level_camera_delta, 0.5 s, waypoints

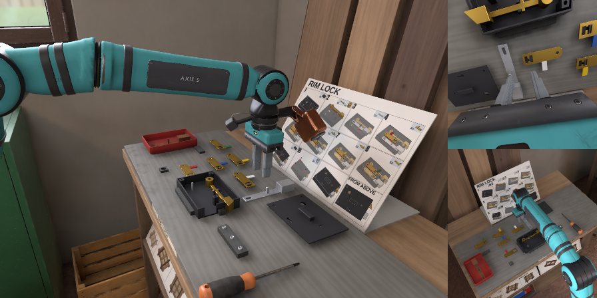R 100 396 757, -1 100 0, -43 -1 90, 36. Camera 478, 0 41 91, 100 0 0

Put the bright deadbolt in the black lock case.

R522535474500500499498
